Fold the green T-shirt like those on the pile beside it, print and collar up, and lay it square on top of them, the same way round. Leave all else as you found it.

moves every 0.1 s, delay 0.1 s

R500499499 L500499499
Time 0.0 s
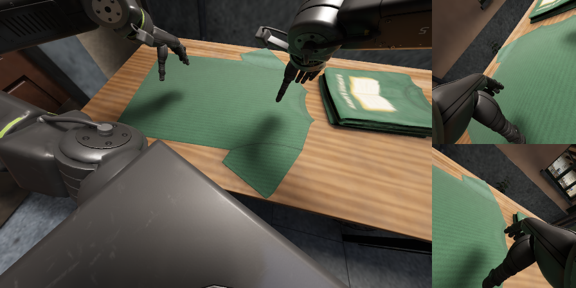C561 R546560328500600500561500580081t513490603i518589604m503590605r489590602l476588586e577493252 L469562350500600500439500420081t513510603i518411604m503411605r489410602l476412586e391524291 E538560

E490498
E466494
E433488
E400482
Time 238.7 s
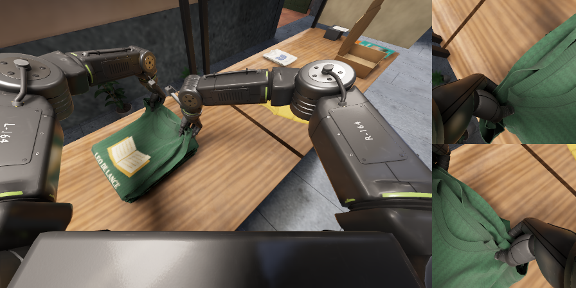C556 R467607335445574461540564566002t513531605i517546606m503545606r489541603l477541592e553543313 L431607369453579460449439439002t516468605i518453606m504454605r489459603l477458592e417538305 E500556

hold
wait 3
R500499498 L501499498
L501499497
hold
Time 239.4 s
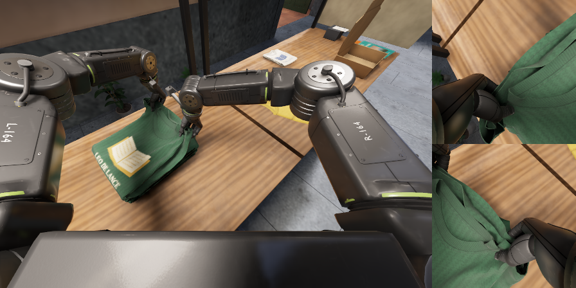C556 R467607335445574461540564566002t513531605i517546606m503545606r489540603l477541592e553543313 L431607369453579460450439439002t516468605i518453606m504454605r489459603l477458592e417538305 E500556

hold
hold
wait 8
R499496497 L499496497501500499500
R498494495501500500500 L497494495501500498500e496494498
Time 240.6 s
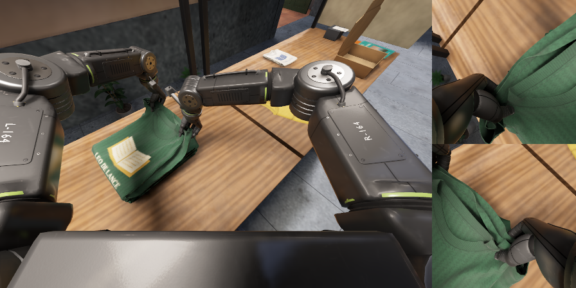C556 R467607335445574461540564566002t513531605i517546606m503545606r489540603l477541592e553543313 L431607368453579460450439439002t516468605i518453606m504454605r489459603l477458592e417538305 E500556

R496491493502500499500 L495491493502500498500e490492494
R495490492503500499500 L495490491502500497500e488491493
R494489491504500498500 L494489491503500497500
R493488491504500498500 L493487490503500497500
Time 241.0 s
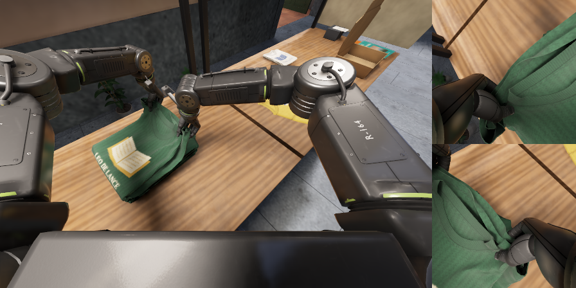C556 R465605333446575463540562567002t513531605i517546606m503545606r489540603l477541592e552542313 L430605367455581462448441438002t516468605i518453606m504454605r489459603l477458592e414535303 E500556

R492487490504500498500 L492486490503500497500
R491485489504500498500 L491485489503501497500
R491484488504500498500 L490484488504501496500
R490483488504500498500 L490483487504501496500
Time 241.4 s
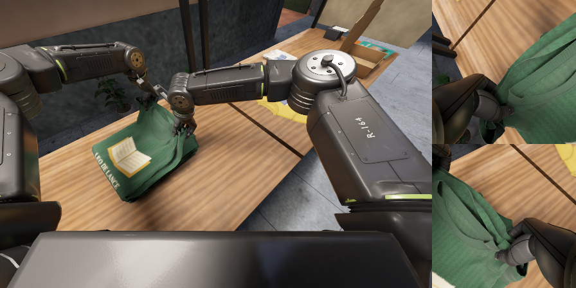C556 R463601330448578466542558570002t513531605i517546606m503545606r489540603l477541592e549539312 L427601364457583465446445436002t516468605i518453606m504454605r489459603l477458592e408532299 E500556

R490483487505500498500 L489482486504500496500
R489482486505500498500 L489481486504500496500
R488480485505500498500 L488481485504500496500
R487480484505500498500 L487480484505500495500
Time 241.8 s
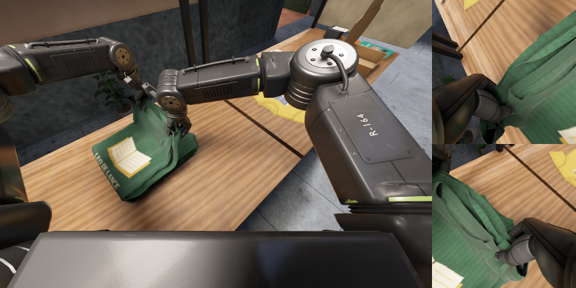C556 R460596327449581470543554573002t513531605i517546606m503545606r489540603l477541592e546535312 L424596361461587469443451434002t516468605i518453606m504454605r489458603l477458592e401530293 E500556

R486478483506500498500 L486479483505500495500
R485478483506499498500 L484478482505500495500
R484477481506499498500 L483477481504500495500e478495473
R483477481506498498500 L483476480505500495500
